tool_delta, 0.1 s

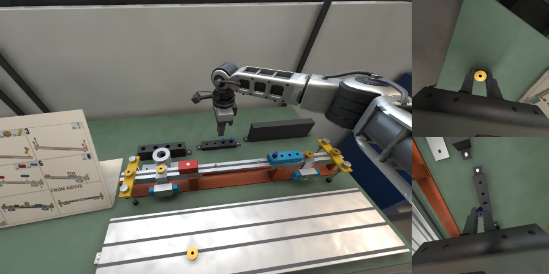R 54 404 424, 0 100 1, -12 -1 99, 13. L -577 493 -2, 0 100 0, -37 0 93, 25. Base. Head -7 46. Camera 506, 0 72 70, 100 0 0

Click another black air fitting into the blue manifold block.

R470487458501500500487 L500500500500500500476 B500500500
